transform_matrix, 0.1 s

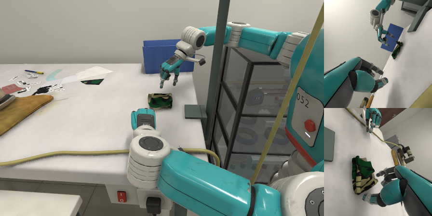R 428 -158 832, 15 -2 -99, 77 63 11, 28, tips 10 6 83, 10 58 84, 4 29 49, -7 27 44, -14 26 39. L 474 35 812, 31 -64 -71, 0 74 -67, 3, tips 10 -22 82, 10 -40 83, 4 -29 49, -6 -27 44, -14 -26 39. Camera 398 357 1058, 9 -85 -52, -100 -9 -3
right matrix: -0.617 0.772 0.153 0.428 0.779 0.626 -0.016 -0.158 -0.108 0.109 -0.988 0.832; gripper: 0.028; thumb: 0.010 0.006 0.083; index: 0.010 0.058 0.084; middle: 0.004 0.029 0.049; ring: -0.007 0.027 0.044; little: -0.014 0.026 0.039
left matrix: -0.951 -0.004 0.309 0.474 -0.210 0.741 -0.638 0.035 -0.226 -0.672 -0.705 0.812; gripper: 0.003; thumb: 0.010 -0.022 0.082; index: 0.010 -0.040 0.083; middle: 0.004 -0.029 0.049; ring: -0.006 -0.027 0.044; little: -0.014 -0.026 0.039

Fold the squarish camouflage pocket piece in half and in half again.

right matrix: -0.726 0.674 0.135 0.434 0.673 0.737 -0.063 -0.151 -0.142 0.045 -0.989 0.834; gripper: 0.042; thumb: 0.010 -0.004 0.082; index: 0.010 0.067 0.083; little: -0.014 0.026 0.040
left matrix: -0.951 -0.004 0.308 0.474 -0.210 0.740 -0.639 0.036 -0.226 -0.673 -0.705 0.812; little: -0.013 -0.025 0.039
